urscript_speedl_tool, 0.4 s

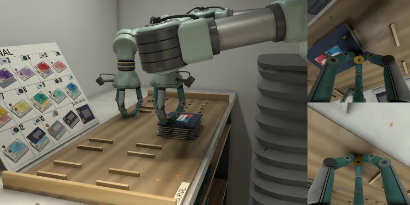R -92 300 1108, 0 100 0, 30 0 95, 20, tips 0 -19 146, 15 9 147, -15 9 147. L 36 261 917, 0 100 0, -35 0 -94, 22, tips 0 20 147, 15 -10 147, -17 -9 147. Base. Camera 325, 0 23 97, 100 0 0

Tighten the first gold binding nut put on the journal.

speedl(in_tool([0.000, 0.000, 0.000, 0.00, 0.00, 0.00]), a=5) # right
rq_move(246) # right
set_thumb([0.000, 0.000, 0.000]) # right
set_index([0.000, 0.000, 0.000]) # right
set_middle([0.001, 0.001, -0.002]) # right
speedl(in_tool([0.000, 0.000, -0.001, -0.01, -0.01, 2.03]), a=5) # left
rq_move(248) # left
set_thumb([0.000, -0.038, -0.015]) # left
set_index([-0.032, 0.018, -0.023]) # left
set_middle([0.044, 0.028, -0.024]) # left
set_base([0.000, 0.000, 0.000])
